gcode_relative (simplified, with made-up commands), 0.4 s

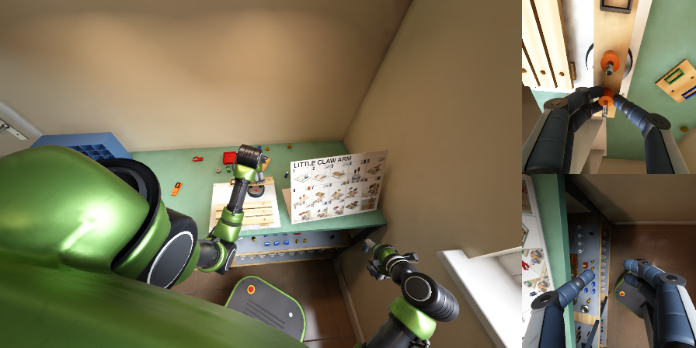R 400 -241 905, 26 -1 -97, -75 -63 -19, 41, tips 0 -30 145, 12 28 147, -12 29 147. L 529 263 918, 10 -17 -98, 84 54 0, 11, tips 0 13 146, 12 -16 146, -12 -13 147. Base. Camera 98 35 1577, 54 28 -79, 46 -89 0

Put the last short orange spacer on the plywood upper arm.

T1 G91 G1 X0.0 Y0.0 Z0.0 A0.0 B0.0 C0.0 S41.7
T2 G91 G1 X0.0 Y0.0 Z0.0 A0.0 B0.0 C0.0 S7.6
T2 M100 (thumb) 0.0 2.1 1.0
T2 M100 (index) 0.0 -2.3 1.1
T2 M100 (middle) 0.0 -1.4 0.7
